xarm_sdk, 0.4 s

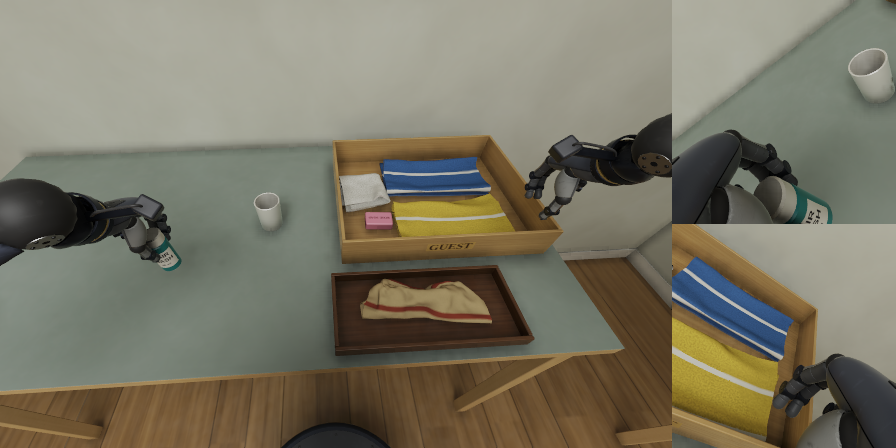R 518 -386 195, 0 1 -100, 99 -12 0, 40, tips 15 20 124, 24 74 125, 7 75 125, -10 40 66, -21 39 59. L 439 321 164, 0 0 -100, -99 -16 0, 28, tips 15 -25 124, 24 -69 125, 6 -67 125, -10 -43 56, -22 -42 51. Base. Head 0 49. Camera 128 0 577, 66 0 -75, 0 -100 0
right.set_servo_cartesian([518.0, -386.3, 194.6, -179.8, -0.3, 83.4])
right.set_gripper_position(352)
right.move_thumb(15.0, 19.6, 124.2)
right.move_index(23.6, 74.2, 125.4)
right.move_middle(6.7, 74.6, 125.0)
right.move_ring(-9.7, 40.2, 66.1)
right.move_little(-21.5, 39.3, 59.3)
left.set_servo_cartesian([439.4, 320.9, 164.2, -180.0, 0.0, -80.7])
left.set_gripper_position(250)
left.move_thumb(15.2, -24.9, 124.2)
left.move_index(24.2, -69.0, 125.4)
left.move_middle(6.2, -67.4, 125.0)
left.move_ring(-10.1, -43.3, 55.7)
left.move_little(-21.9, -41.9, 50.8)
base.move(0.0, 0.0, 0.0)
head.move(0.0, 48.7)

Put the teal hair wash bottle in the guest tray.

right.set_servo_cartesian([517.8, -386.8, 193.8, -179.8, -0.3, 83.4])
right.set_gripper_position(356)
right.move_thumb(15.2, 20.3, 124.2)
right.move_index(23.6, 73.7, 125.4)
right.move_middle(6.3, 74.5, 125.8)
right.move_ring(-9.8, 40.1, 65.6)
right.move_little(-21.2, 38.7, 59.0)
left.set_servo_cartesian([482.7, 232.0, 165.3, -179.6, 0.0, -84.4])
left.set_gripper_position(119)
left.move_thumb(16.9, -41.2, 120.3)
left.move_index(22.8, -60.2, 123.4)
left.move_middle(6.0, -61.8, 123.0)
left.move_ring(-10.0, -42.9, 55.7)
left.move_little(-21.5, -41.8, 51.0)
